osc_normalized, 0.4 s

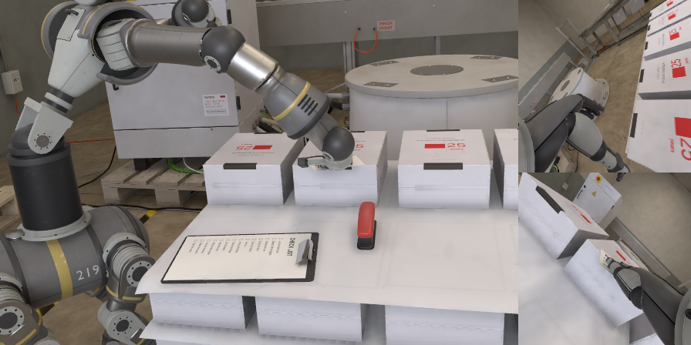R 576 -538 682, 14 18 -97, 59 77 23, 25, tips 46 87 62, 23 121 81, 3 129 86, -15 122 82, -33 101 74. L 590 -94 927, 0 0 -100, -100 0 0, 81, tips 13 10 103, 18 -89 104, 3 -89 105, -11 -90 102, -24 -88 86. Camera -294 -1655 1222, 48 81 -33, 84 -54 -9

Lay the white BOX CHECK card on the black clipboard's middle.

[-0.003, 0.006, 0.074, 0.089, -0.083, -0.014, 0.47, 0.000, 0.000, 0.000, 0.000, 0.000, 0.000, 0.007, -0.007, 0.004, 0.000, 0.000, 0.000, 0.000, 0.000, 0.000, 0.000, 0.000, 0.000, 0.000, 0.000, 0.000, -1.00, 0.000, 0.000, 0.000, 0.000, 0.000, 0.000, 0.000, 0.000, 0.000, 0.000, 0.000, 0.000, 0.000, 0.000, 0.000]
